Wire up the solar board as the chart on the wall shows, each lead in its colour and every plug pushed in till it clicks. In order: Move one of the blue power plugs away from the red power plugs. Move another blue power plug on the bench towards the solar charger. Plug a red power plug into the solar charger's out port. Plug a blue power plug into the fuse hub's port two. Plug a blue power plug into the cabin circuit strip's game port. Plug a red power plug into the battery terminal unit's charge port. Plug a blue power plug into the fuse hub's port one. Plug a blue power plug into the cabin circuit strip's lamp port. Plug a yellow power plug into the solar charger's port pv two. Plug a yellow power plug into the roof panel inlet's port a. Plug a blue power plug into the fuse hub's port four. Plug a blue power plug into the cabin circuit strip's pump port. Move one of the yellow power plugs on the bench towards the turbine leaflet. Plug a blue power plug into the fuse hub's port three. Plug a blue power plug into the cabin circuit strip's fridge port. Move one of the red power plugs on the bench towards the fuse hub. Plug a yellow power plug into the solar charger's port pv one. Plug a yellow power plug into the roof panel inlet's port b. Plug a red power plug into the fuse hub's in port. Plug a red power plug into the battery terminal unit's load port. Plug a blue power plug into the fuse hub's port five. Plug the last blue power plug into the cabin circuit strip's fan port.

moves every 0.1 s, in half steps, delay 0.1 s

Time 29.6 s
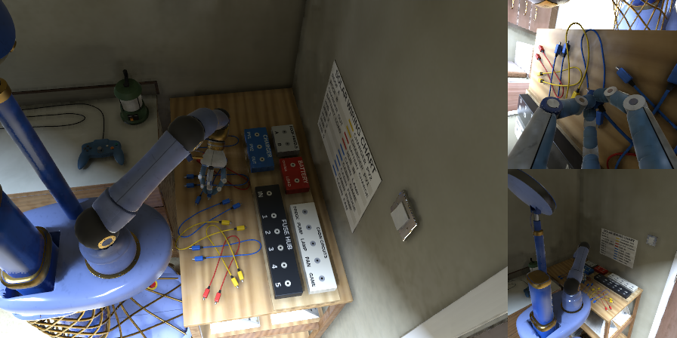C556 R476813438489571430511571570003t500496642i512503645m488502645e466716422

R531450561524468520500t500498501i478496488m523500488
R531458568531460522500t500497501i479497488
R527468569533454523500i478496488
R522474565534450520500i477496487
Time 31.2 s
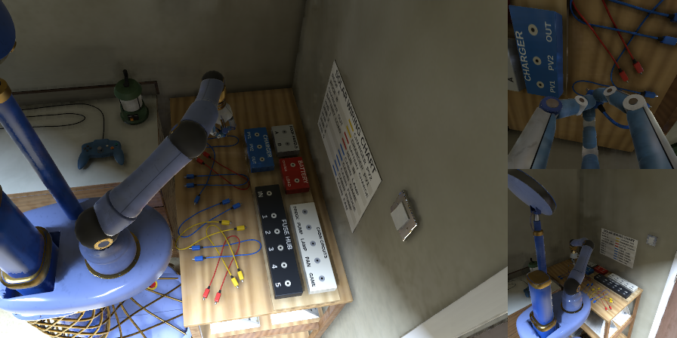C556 R484799494511599508401510512002t500496641i512502645m488501645e470710411

R476514549525444480500t500504498
R476518549524444478500m523496487
R473520548521446475500i477494486
R470524548522448472500e495502511
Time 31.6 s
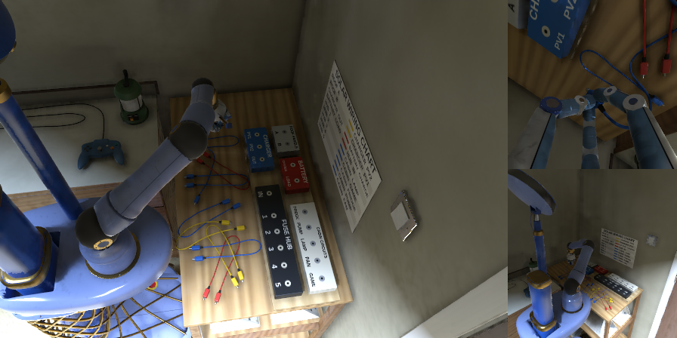C556 R480802505517593531407526474002t500496641i512502645m488501645e469710412

R466526549521450468500e488502518
R463530548520450466500
R459534549519452465500
R457538550517454461500m523497486e484524540
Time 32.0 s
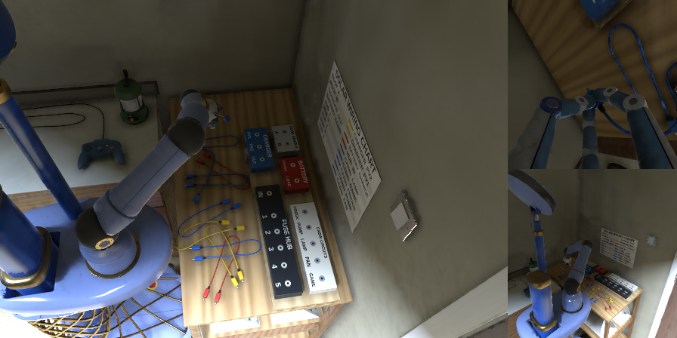C556 R474807515522584550428549450002t500497641i512503645m488501645e467711415

R455548551516456460500t500503498i477495486e503554542
R455554554517460458500
R459556549514470468500
R466558539511482480500m524497486
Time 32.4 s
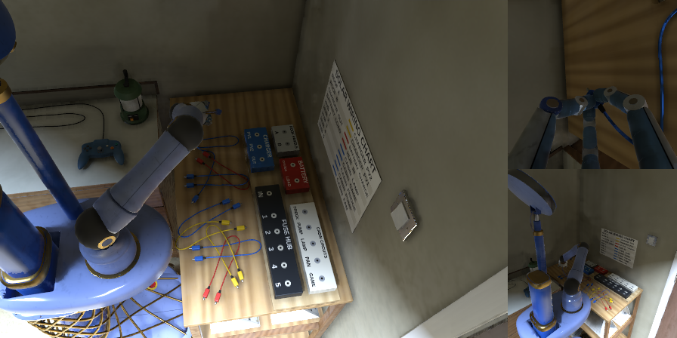C556 R464817529526568568469573439002t500497641i512503645m488501645e466724427

R477554523507492490500i476494485
R488544511
R494526502502500499500
R499510498
